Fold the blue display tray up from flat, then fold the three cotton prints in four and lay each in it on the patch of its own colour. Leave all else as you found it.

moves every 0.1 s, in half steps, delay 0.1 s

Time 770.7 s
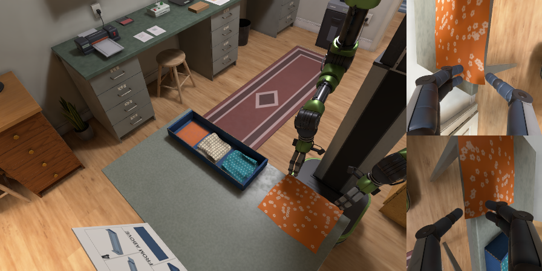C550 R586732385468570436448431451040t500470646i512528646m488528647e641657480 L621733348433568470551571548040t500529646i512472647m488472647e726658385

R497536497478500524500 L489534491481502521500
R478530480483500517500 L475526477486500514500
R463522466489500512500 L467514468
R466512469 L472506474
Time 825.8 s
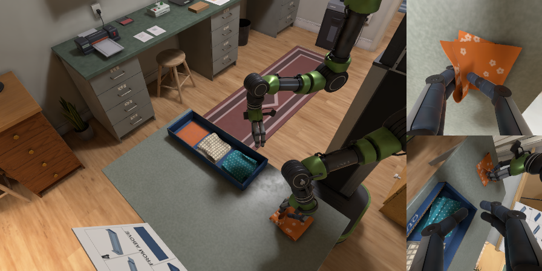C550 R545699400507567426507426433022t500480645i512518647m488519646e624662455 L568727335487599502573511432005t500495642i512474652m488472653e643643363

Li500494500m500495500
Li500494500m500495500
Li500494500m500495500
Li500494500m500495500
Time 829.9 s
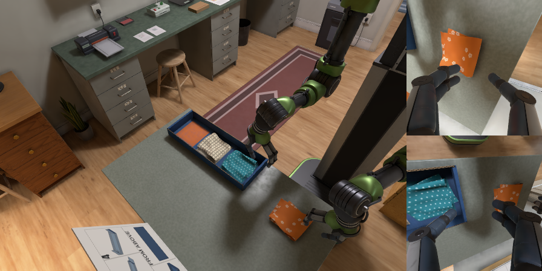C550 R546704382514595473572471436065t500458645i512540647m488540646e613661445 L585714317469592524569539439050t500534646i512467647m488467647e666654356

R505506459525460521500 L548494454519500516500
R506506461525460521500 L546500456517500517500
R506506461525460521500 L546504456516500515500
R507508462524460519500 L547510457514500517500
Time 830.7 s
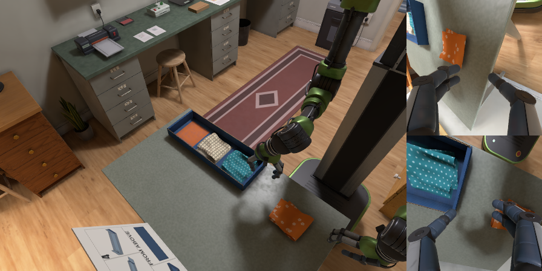C550 R547708370500600500597500475065t500458645i512540647m488540646e612660437 L600716302452578541559563449050t500534646i512467647m488467647e676656351

R508528467500450500500 L546516458513500518500
R508528469500450500500 L546516458513498518500
R507528468498450501500 L544518460513498518500
R507528468498448501500 L541524462516500518500
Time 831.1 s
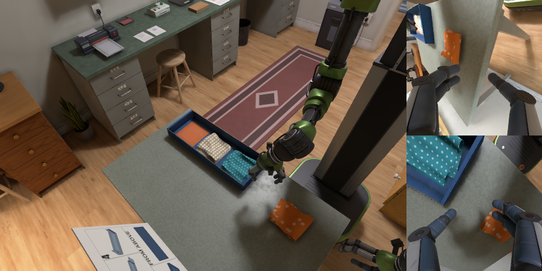C550 R548712365500600501600500500065t500458645i512540647m488540646e612660437 L606718296446570546554571454050t500534646i512467647m488467647e679656347

R507528468497448500500 L538532465516500518500
R507528468497448500500 L535540467514500517500
R507528468498450501500 L532546470514500517500
R507526468498450501500 L526538475512498514500
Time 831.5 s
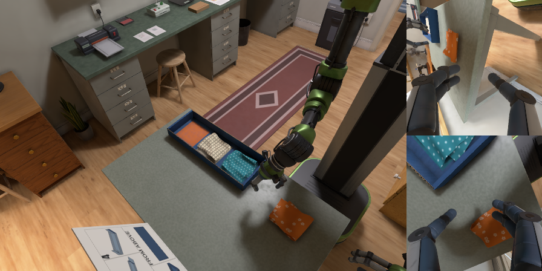C550 R549717359500600501595500531065t500458645i512540647m488540646e612660437 L612725290439559553545581462050t500534646i512467647m488467647e680654341

R507526468498450501500 L517524486
R508530469499448498500 L509510495
R509538474499448498500 L504502499500500503500
R510550478497448500500 L501498502
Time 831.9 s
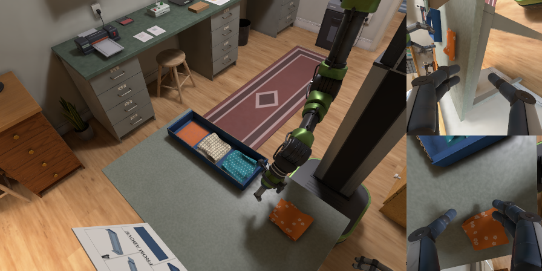C550 R550722354500600501584499554065t500458645i512540647m488540646e612660436 L613727288437556553543583464050t500534646i512467647m488467647e680652337

R510562484498450501500
R508558488498458501500
R505538493
R502518499
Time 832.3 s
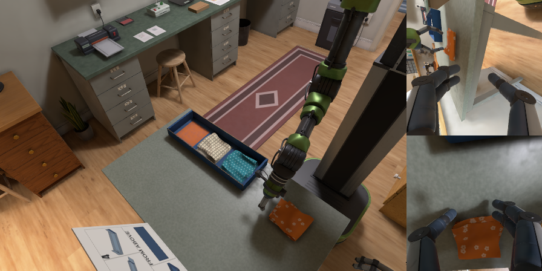C550 R551731351500600501569500573065t500458645i512540647m488540646e611660435 L613727288436556553542583464050t500534646i512467647m488467647e680652337

hold
hold
hold
hold
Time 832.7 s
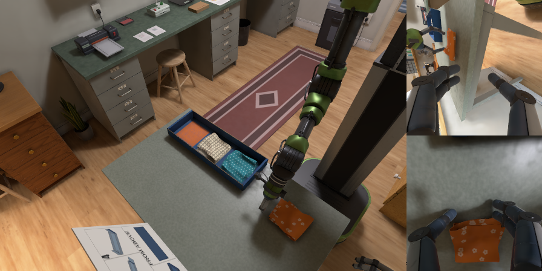C550 R551732351500600500568500574065t500458645i512540647m488540646e611660435 L613727288437556553542583464050t500534646i512467647m488467647e680652337

hold
L500500503
R501498502 L498500504
hold
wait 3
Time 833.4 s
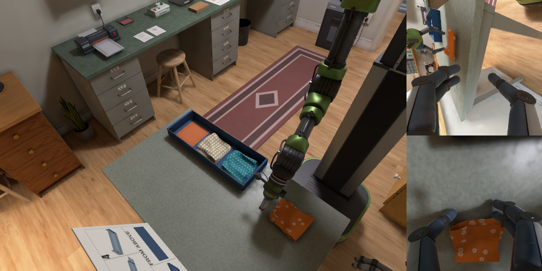C550 R551732351500600500568500574065t500458645i512540647m488540646e611660435 L613727289437556553542583464050t500534646i512467647m488467647e680652337

R501502504t500503500i500498500m500498500
R501504504499500498500t500513498i500490499m500490499
R501506504t500504500i500497500m500497500
R501506504t500515497i500488498m500488498
Rt500496501i500502501m500502501
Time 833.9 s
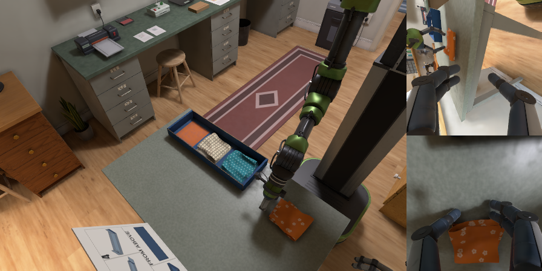C550 R552732352500600500568500574049t500467645i512534646m488533646e611660436 L613727289437556553542583464050t500534646i512467647m488467647e680652337

hold
Ri500505501
Rm500503500
hold
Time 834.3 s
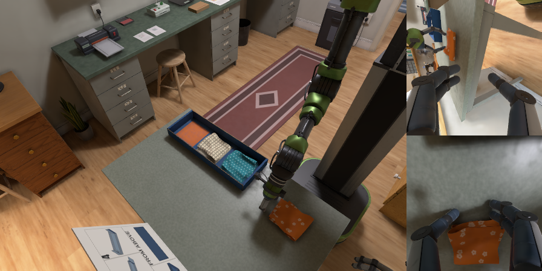C550 R552733352500600500568500574057t500463646i512536647m488537647e611660436 L613727289437556553542583464050t500534646i512467647m488467647e680652337

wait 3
R500500500
R500502500
hold
R500502503
hold
hold
R501502502
R509502495i500501500
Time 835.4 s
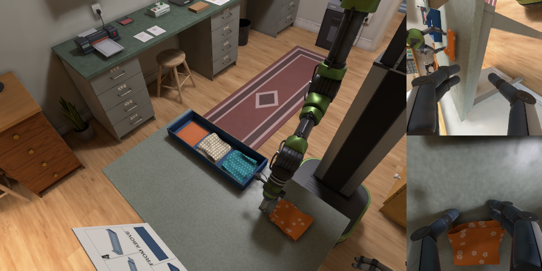C550 R551733352500600500568500574057t500463646i512536647m488537647e611660435 L613727289437556553542583464050t500534646i512467647m488467647e680652337

R517500486
R523500481
R523500478
R523500481500500500500
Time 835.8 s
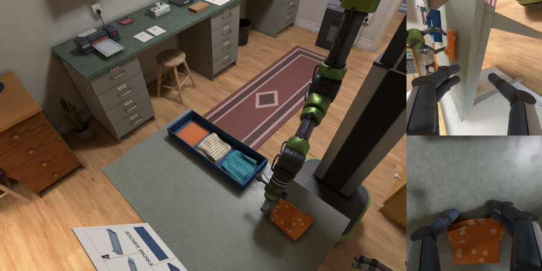C550 R554733349500600500568500574057t500463646i512537647m488537647e611659434 L613727289437556553542583464050t500534646i512467647m488467647e680652337

R521502482
R520500483
R520500483
R519500482
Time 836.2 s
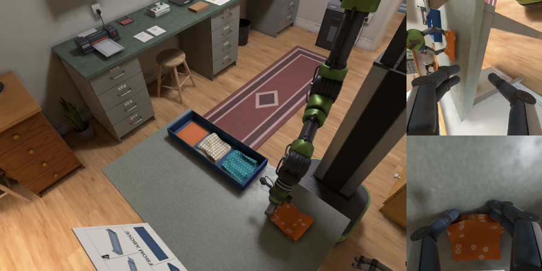C550 R557733346500600500568500574057t500462646i512537647m488537647e611659432 L613727289437556553542583464050t500534646i512467647m488467647e680652337

R517500483
R519500482
R521500482
R515500487
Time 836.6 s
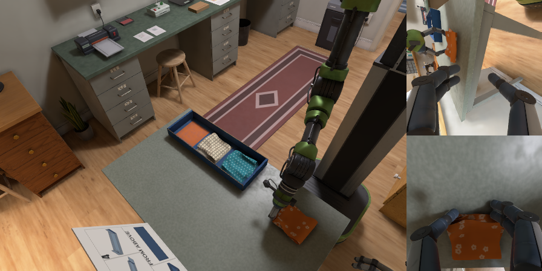C550 R560733343500600500568500574057t500462646i512537647m488537647e611659431 L613727289437556553542583464050t500534646i512467647m488467647e680652337

hold
R504500499
hold
hold
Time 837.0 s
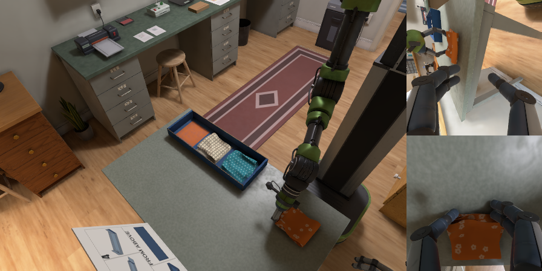C550 R561733342500600500568500574057t500462646i512537647m488537647e611658430 L613727289437556553542583464050t500534646i512467647m488467647e680652337

hold
R505500496
R515500487500498500500
R525500476m500499500
R532500470
R532500467500498500500
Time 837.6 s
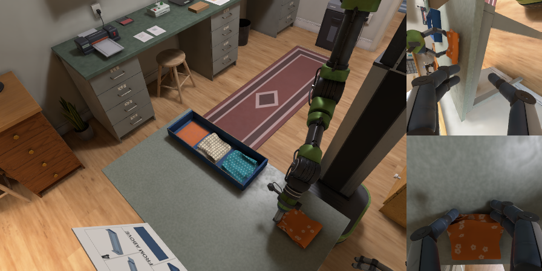C550 R563733339500600500567500574057t500462646i512537647m488536647e611658428 L613727289437556553542583464050t500534646i512467647m488467647e680652337

R535500467i500499500
R535500467
R537500466499498498500m500501500
R534500466
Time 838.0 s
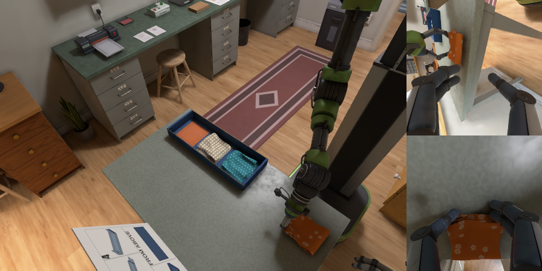C550 R569733334500600500567500575057t500462646i512536647m488536647e612657424 L613727289437556553542583464050t500534646i512467647m488467647e680652337

R534500466499496498500
R532500470
R531500471
R526500475500498500500t500499500
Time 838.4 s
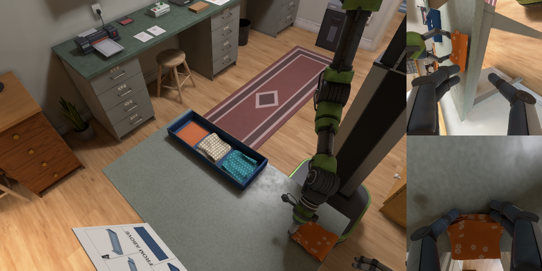C550 R574733328501600500565500576057t500463646i512536647m488537647e612655421 L613727289437556553542583464050t500534646i512467647m488467647e680652337

R522500479i500501500
R517500486
hold
hold
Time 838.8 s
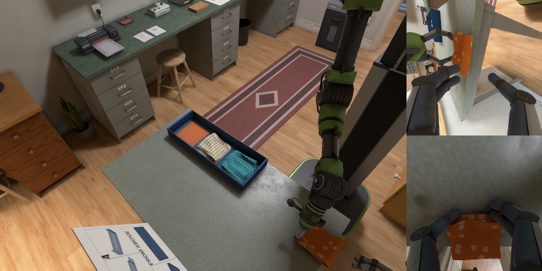C550 R577733325500600500565500576058t500462645i512537646m488537647e613654418 L613727289437556553542583464050t500534646i512467647m488467647e680652337

hold
hold
hold
Rt500501500 L489506515501500502500
L477516525503502503500
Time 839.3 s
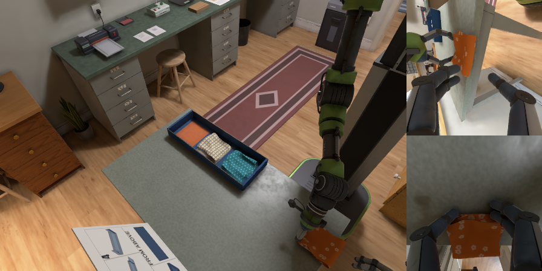C550 R578733324500600500565500576058t500462645i512537646m488537647e613654418 L613727289436556554542583464050t500534646i512467647m488467647e680652337

L467524536504502505500
L463528540504502505500
L462528542505502506500
L461528541505502506500
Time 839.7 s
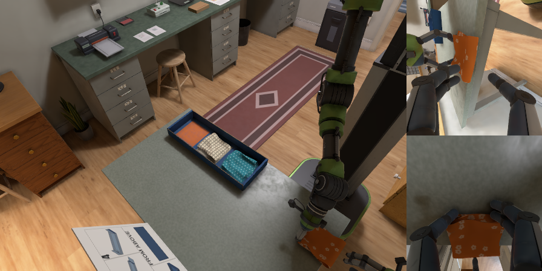C550 R578733324501600500565500576058t500462645i512537646m488537647e613654418 L607732295436553556540585465050t500534646i512467647m488467647e677652337

L461520541
L458514541
Rt500501500 L455506543
L457502542
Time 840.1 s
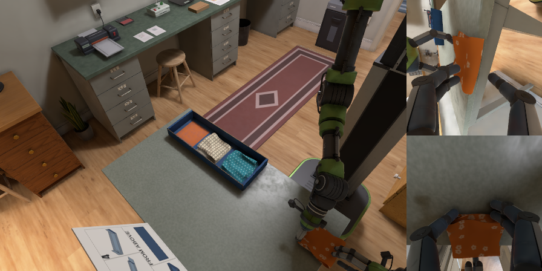C550 R578733324500600500565500576058t500462645i512537646m488537647e613654418 L601735301435550557538586467050t500534646i512467647m488467647e674651338

Ri500499500 L469492532
L483480520
L493470511
L498466504
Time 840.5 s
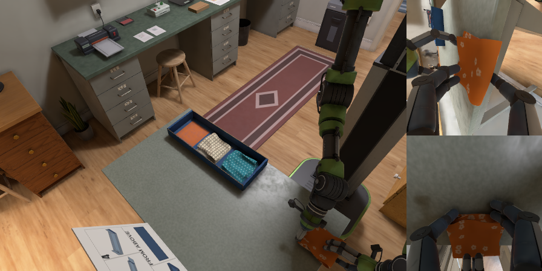C550 R578733324501600500565500576058t500462645i512537646m488537647e613654418 L597733305435551557538586466050t500534646i512467647m488467647e674652341

L500466503
Ri500499501 L498468504
L497472505
L495478507
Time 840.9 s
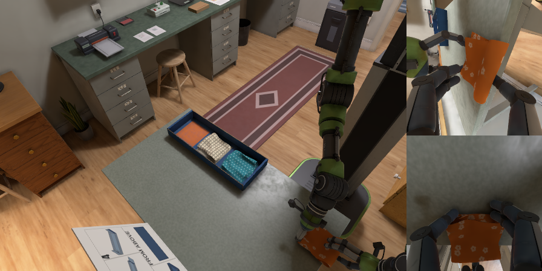C550 R578733324501600500565499576057t500463645i512536647m488537647e613654418 L596727305435551557538586466050t500534646i512467647m488467647e675654343

L495486507
hold
hold
hold
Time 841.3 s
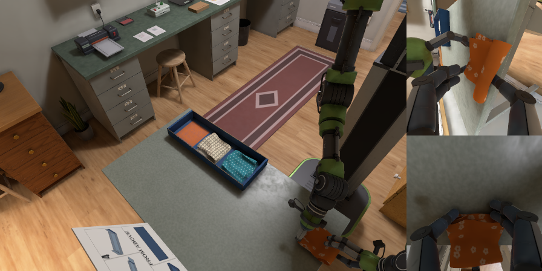C550 R578733324501600500565499576057t500463645i512536647m488537647e613654418 L596726306435550557538586467050t500534646i512467647m488467647e676654344

Ri500500499
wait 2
Rt500499500i500501500 L500496503
L497496505501502502500
L495496507
L494496508
L495496507500500500500
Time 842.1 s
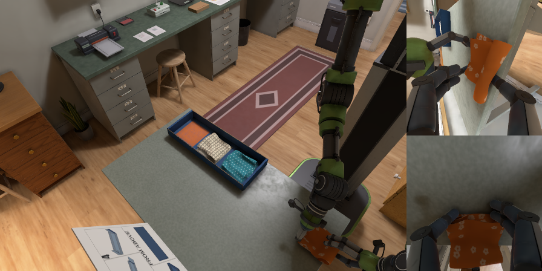C550 R578733324501600500565500576057t500463645i512536646m488537646e613654418 L595726306435550558537587467050t500534646i512467647m488467647e675654344

hold
L500498503
hold
Rm500499500
hold
Lt500495500i500505500m500505500
hold
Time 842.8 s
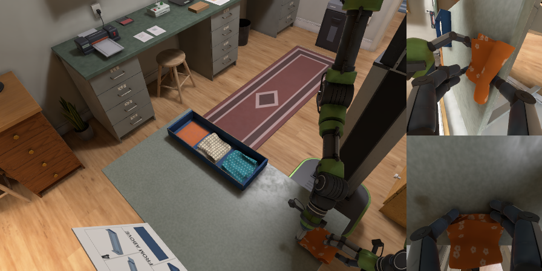C550 R578733324501600500565500576057t500463645i512536646m488537646e613654418 L595726306435550558537587467050t500534646i512467647m488467647e675654344

Rt500498500 Lt500495500i500505500m500505500
Lt500494500i500505500m500506500
Lt500494500i500505500m500506500
Rt500499501 Lt500494500i500505500m500506500
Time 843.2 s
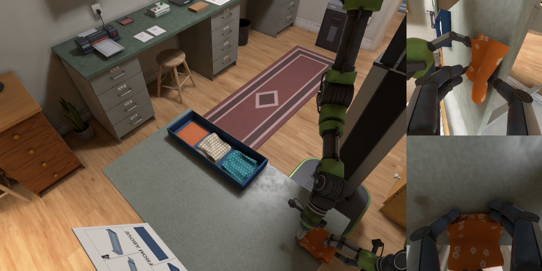C550 R578733324501600500565500576058t500462645i512536646m488537646e613654418 L595726306435550558537587467035t500526646i512474647m488474647e675654344

Lt500494500i500505500m500506500
Rt500500501 Lt500494500i500505500m500506500
Lt500494500i500505500m500506500
Rm500501500 Lt500494500i500505500m500506500
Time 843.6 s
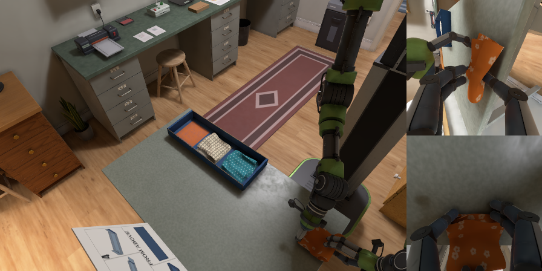C550 R578733324500600500565500576057t500462646i512537646m488536647e613654418 L595726307435550558537587467022t500519646i512480647m488481647e675654344

Lt500494500i500505500m500506500
Lt500494500i500505500m500506500
Lt500494500i500505500m500506500
Lt500494500i500506500m500506500
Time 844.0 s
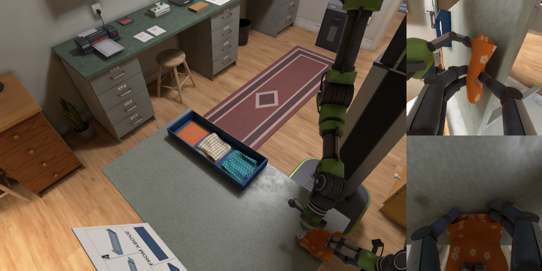C550 R578733324500600500565500576058t500462646i512537646m488537646e613654418 L595726306435550558537587467009t500512646i512485647m488488647e675654344

Rt500500499 Lt500494500i500506500m500506500
Lt500494500i500506500m500506500
Lt500493499i500506499m500507499
Lt500492499i500507499m500508499
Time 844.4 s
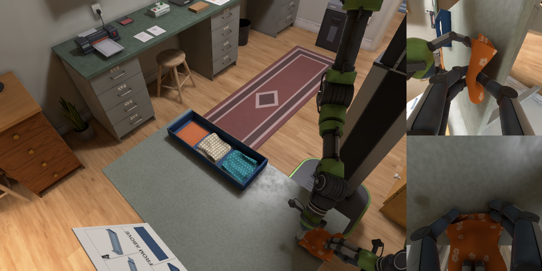C550 R578733324501600500565500576058t500462645i512536646m488537646e613654418 L595726306435550558537587467000t500508647i512490647m488492648e675654344

Lt500497498i500507499
Li500507499m500504498
Rm500499500 Li500507499
Lt500492497i500503498m500507497
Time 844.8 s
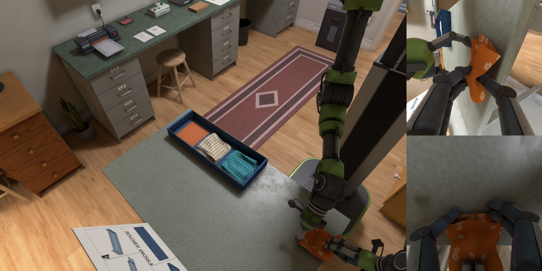C550 R578733324501600500565499576058t500462645i512536646m488537646e613654418 L595726306435550558537587467000t500510647i512494648m488493648e675654344

Lt500488496i500505497m500509497
Rt500501501 Lt500486495i500506496m500511496
Ri500500501
hold
hold
Rm500501500
Ri500500499
hold
hold
Rt500500499
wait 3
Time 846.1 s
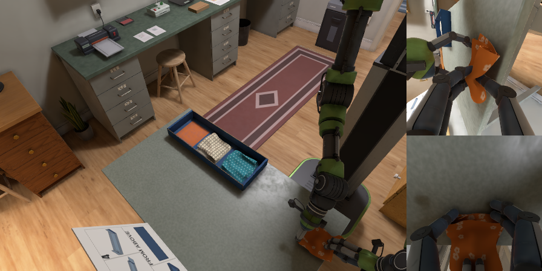C550 R578733324501600500565500576057t500462645i512536646m488537646e613654418 L595726306435550558537587467000t500508647i512493647m488493648e675654344

hold
hold
hold
Rm500500501
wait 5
R486474520
R473448539 L500494503
R462426554m500500499 L500478503
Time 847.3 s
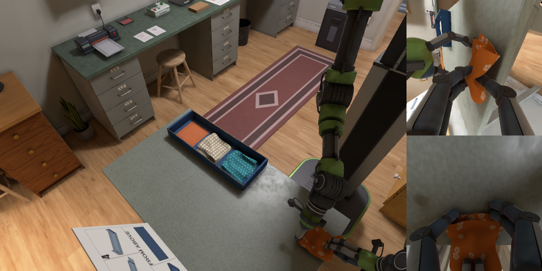C550 R576731326501600500565499576057t500462645i512537646m488537647e613655421 L595726306435550558537587467000t500508647i512493647m488493648e675654344

R461418562 L500460506
R463420568500506500500 L500446506
R467428575500514500500 L501440507
R469442584501526502500 L498438507
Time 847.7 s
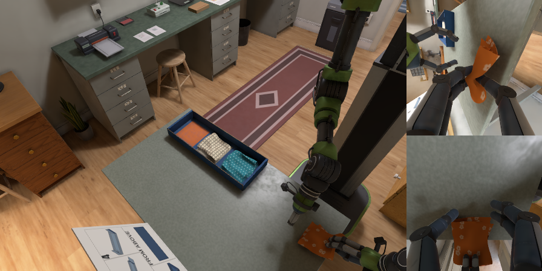C550 R570718337501600499567500574057t500462645i512537646m488536646e614659430 L594719307435550557537587467000t500508647i512493647m488493648e677655346

R474456593501538502500 L496436508
R475464597501546502500 L495438512501500502500
R478468600500548500500 L493438516
R478468600501550502500 L493440519503500503500
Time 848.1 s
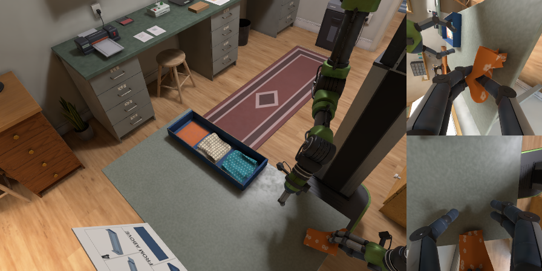C550 R566712351500600499582500558057t500462645i512537646m488536646e617661440 L594709308435550557537587467000t500508647i512493647m488493648e678656349

R479470602501550502500 L490440519
R478470600501550502500 L491440521503500503500
R478470600502550499500 L490442522503500503500
R478470600500550497500 L486452527
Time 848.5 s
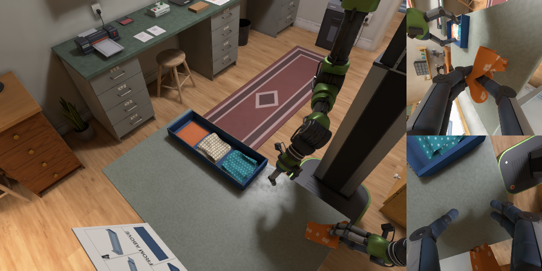C550 R562706369500600499595500530057t500462645i512537646m488536646e620662449 L592699312434548558536588468000t500508647i512493647m488493648e679657350

R479472602500548494500 L479464534503500503500
R480478601500544487500 L472476542503500503500
R482484602499540477500 L469484547503500503500
R482488602497538471500 L467488551503500503500
